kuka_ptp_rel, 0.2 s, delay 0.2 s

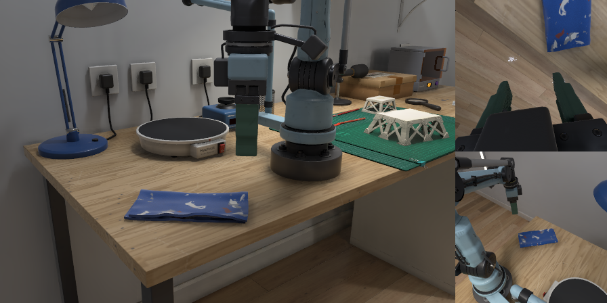R joints -27 2 110 0 90 69, 307 154 912, 0 0 -100, -67 -74 0, 60. Camera 674 582 1084, -58 -75 -32, -79 61 0

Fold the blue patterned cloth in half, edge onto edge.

END
